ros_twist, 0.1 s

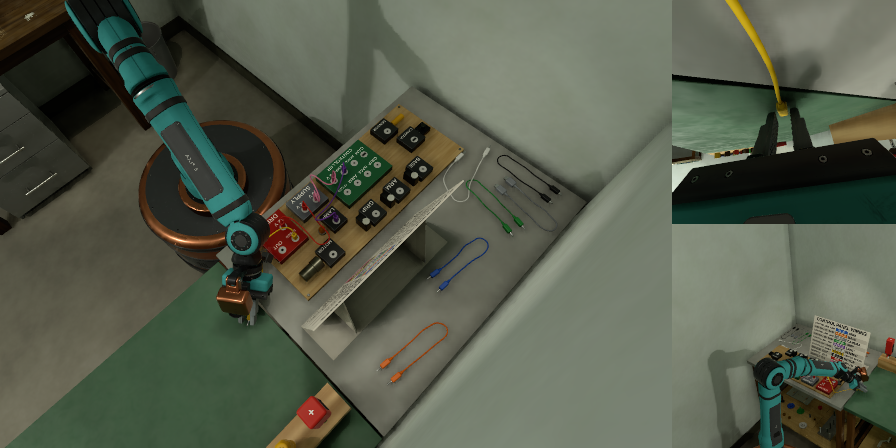R 707 -94 6, 52 -49 -70, 69 73 0, 19. Camera 1059 23 1019, -39 18 -90, 55 84 -7

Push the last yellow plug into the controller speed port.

twist: {linear: {x: -0.015, y: 0.022, z: -0.003}, angular: {x: 0.03, y: 0.03, z: -0.07}}
gripper: {position: 0.019}
